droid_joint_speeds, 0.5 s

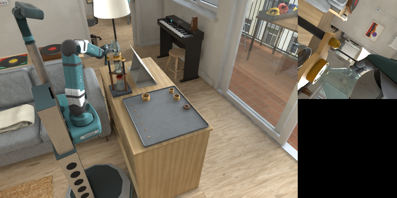R joints -48 7 118 -25 -82, 494 437 410, 96 18 -23, -18 98 1, 76, tips 16 2 125, 22 94 126, 5 93 126. Torso joints 631. Base. Camera -37 -1041 1094, 38 69 -62, 86 -51 -4

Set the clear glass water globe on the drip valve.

[0.00, 0.02, 0.02, -0.04, 0.00, 0.36, 0.000, 0.000, 0.000, 0.000, 0.000, 0.000, 0.000, 0.000, 0.000, 0.000, 0.000, 0.000, 0.000]
